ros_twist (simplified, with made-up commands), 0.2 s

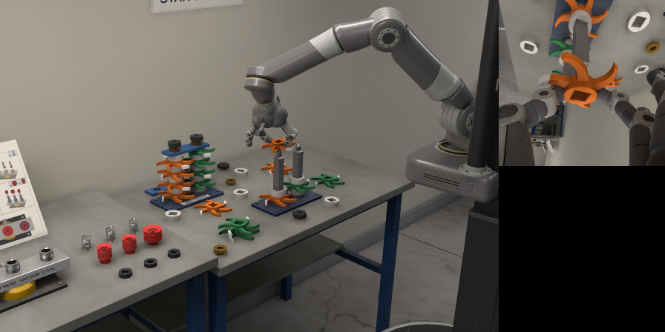R 568 273 241, 15 -51 -85, 97 24 3, 41, tips 0 -35 175, 30 95 176, 0 29 178, -30 95 176. Base. Camera -705 1824 903, 63 -70 -35, -74 -67 1

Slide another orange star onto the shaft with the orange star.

twist: {linear: {x: -0.001, y: -0.001, z: -0.067}, angular: {x: 0.16, y: -0.02, z: 0.05}}
gripper: {position: 0.025}
thumb: {thumb_x: 0.000, thumb_y: 0.000, thumb_z: 0.000}
index: {index_x: 0.000, index_y: 0.000, index_z: 0.000}
middle: {middle_x: 0.000, middle_y: 0.000, middle_z: 0.000}
ring: {ring_x: 0.000, ring_y: 0.000, ring_z: 0.000}
cmd_vel: {linear: {x: 0.000, y: 0.000}, angular: {z: 0.00}}
